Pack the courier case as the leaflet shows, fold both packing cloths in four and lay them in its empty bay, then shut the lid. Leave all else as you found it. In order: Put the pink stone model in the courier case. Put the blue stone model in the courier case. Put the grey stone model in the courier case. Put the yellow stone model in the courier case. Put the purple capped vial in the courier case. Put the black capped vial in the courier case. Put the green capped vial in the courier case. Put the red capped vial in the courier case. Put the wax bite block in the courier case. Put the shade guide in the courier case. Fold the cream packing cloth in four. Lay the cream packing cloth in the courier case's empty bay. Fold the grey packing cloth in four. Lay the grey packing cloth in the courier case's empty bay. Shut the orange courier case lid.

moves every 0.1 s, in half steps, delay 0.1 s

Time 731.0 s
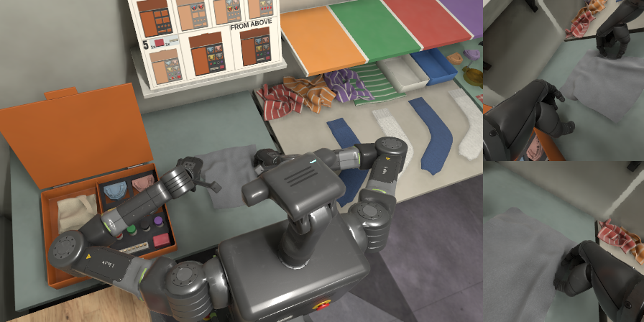C559 R534771403479598496470498595018t516523624i516568625m507543574r490540566l479540559e629718389 L480751380500600504483504401030t515485624i515422625m506457574r490460566l479461559e412719309

Rt500506499i500495499m500500499r500500499l500500499
Rt500510498i501491498m500500497r500500497l500500497
Rt500512497i501489497
R500500500t500508498i501493498m500500497r500500497
Rt499495502i499507502m500500502r500500502l500500502
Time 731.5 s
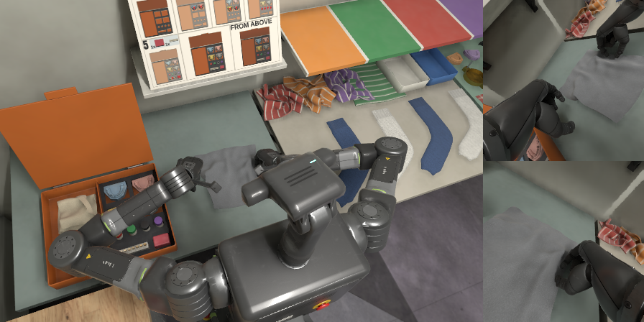C559 R534772403479598496470498595005t516532623i516560624m507543571r490540564l479540557e629718389 L480751380500600504483504401030t515485624i515422625m506457574r490460566l479461559e412719309

Rr500500502l500500502
hold
Rt499494501m500500502r500501501l500500501
L502500500
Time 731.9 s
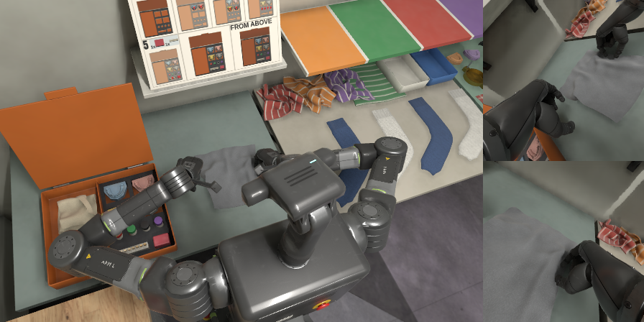C559 R534771403479598496470498595010t516530624i516566625m507543573r490540565l478540558e629718389 L480751380500600504483504401030t515485624i515422625m506457574r490460566l479461559e412719309

Rt499495501
Rt499495501
Rt500503500i500495500
Rt500505500
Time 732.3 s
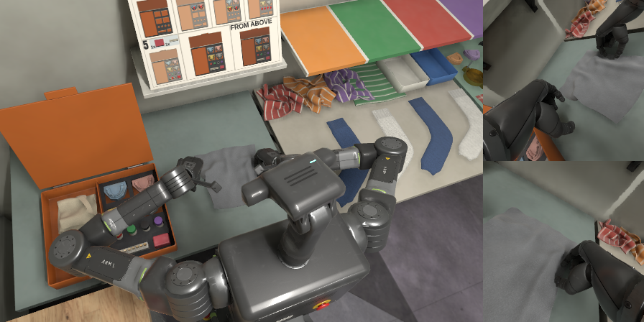C559 R534771403479598496470498595012t515528624i515566626m507543574r490541566l478540559e629718390 L480751380500600504483503401030t515485624i515422625m506457574r490460566l479461559e412719309

Ri500494500
Rt500502499i500497499
Rt500506498i501493498m500500498r500500499l501500499
Rt500510497i502489497m500500497r500500497l501500497
